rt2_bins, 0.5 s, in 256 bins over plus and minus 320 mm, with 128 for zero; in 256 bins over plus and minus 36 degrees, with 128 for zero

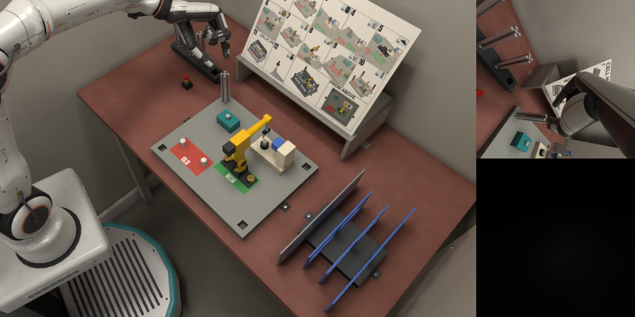R 677 149 182, 17 -59 -79, 97 22 4, 16, tips 22 40 177, 22 93 178, 9 62 100, -14 58 90, -31 56 81. Base. Camera 288 -578 956, 28 45 -85, 85 -53 0

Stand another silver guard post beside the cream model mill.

0 135 172 135 234 153 129 226 128 128 128 128 128 128 128 128 129 128 128 128 128 128 129 128 128 128
